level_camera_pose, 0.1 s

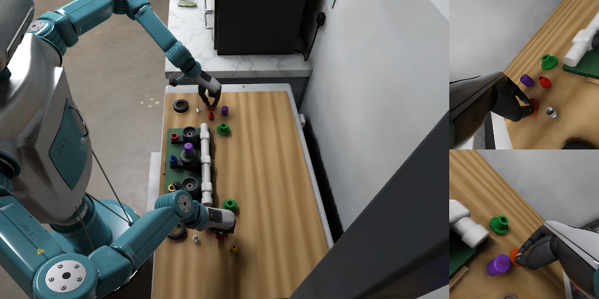R 20 869 361, 5 100 0, 100 -5 7, 0, tips 15 36 125, 16 56 126, 7 44 68. L -20 868 863, 6 100 -1, -98 6 20, 0, tips 16 -35 124, 16 -57 125, 7 -44 65. Base. Camera 900, 3 80 60, 100 -3 0
R505717340505600500600495507000t500500500i500500500m500500500 L495717466506600499402506520000t500500500i500500500m500500500 B500500500

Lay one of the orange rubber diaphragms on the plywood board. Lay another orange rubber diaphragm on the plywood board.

Rt500499500i500501500 L495717466506600498402506520000t499500500i499500500m500499499
